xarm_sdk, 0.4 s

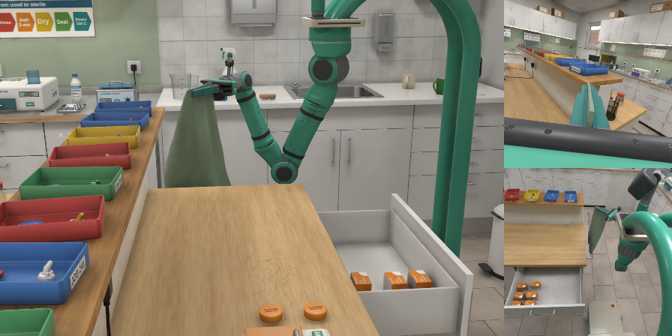R 552 141 1182, 63 77 -1, 77 -63 0, 4. Camera 502 2066 1507, -7 -95 -29, -100 8 -1
arm.set_servo_cartesian([552.4, 140.7, 1182.1, 179.5, -89.5, 51.2])
arm.set_gripper_position(27)

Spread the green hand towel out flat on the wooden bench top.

arm.set_servo_cartesian([513.1, 204.8, 1304.5, 115.3, -90.0, 132.6])
arm.set_gripper_position(29)
